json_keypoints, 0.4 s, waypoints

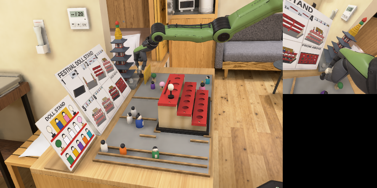R 556 -631 147, 4 -6 -100, 29 -96 7, 9, tips 15 30 124, 15 63 125, 6 44 69, -10 41 61. Base. Camera 1048 475 592, -36 -82 -45, -90 43 -7
{"arm": {"points": [551.5, -623.4, 267.1, 552.4, -617.5, 146.4, 560.6, -644.8, 148.5], "thumb": [15.0, 29.7, 124.3], "index": [15.2, 63.1, 125.5], "middle": [6.4, 43.7, 68.7], "ring": [-10.0, 41.2, 61.2]}, "base": [0.0, 0.0, 0.000]}

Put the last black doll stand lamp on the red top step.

{"arm": {"points": [524.3, -487.6, 331.4, 526.2, -487.3, 211.0, 533.1, -506.0, 212.8], "thumb": [16.0, 34.8, 123.4], "index": [16.2, 58.6, 124.6], "middle": [6.3, 43.6, 68.5], "ring": [-10.0, 41.3, 61.1]}}
